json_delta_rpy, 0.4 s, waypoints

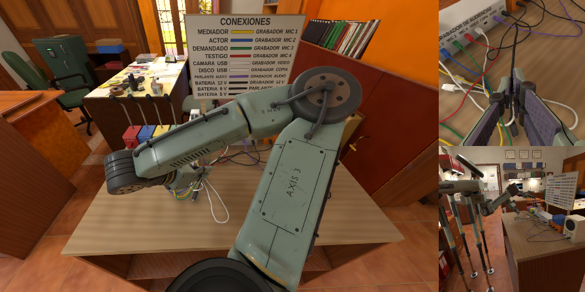R 570 48 108, 55 -53 -64, -72 -69 -5, 3. Base. Head 0 41. Camera 240 0 504, 75 0 -66, 0 -100 0

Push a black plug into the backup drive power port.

{"arm": {"position": {"x": 9.0, "y": -0.4, "z": 17.1}, "rotation": {"roll": -5.4, "pitch": -4.9, "yaw": 4.8}, "grip": 0.00}}
